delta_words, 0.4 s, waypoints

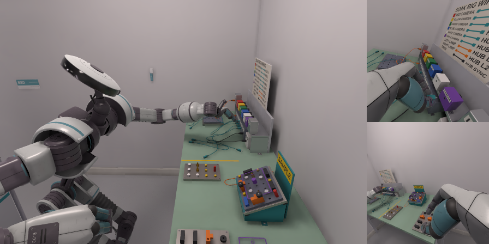R -208 379 346, 5 71 70, 99 -13 7, 13, tips 22 34 153, 23 81 155, 8 54 93. L 349 608 1418, 78 63 -5, -6 0 -100, 0, tips 22 -44 153, 24 -72 155, 9 -56 79. Base. Camera 786, -1 40 92, 100 4 0

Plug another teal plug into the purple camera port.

R right 0 tipaway 0 open 1t500500500i500500500m500500500 L right 1 down 1 tipaway 0t503495499i501505498m500500500 B500500500
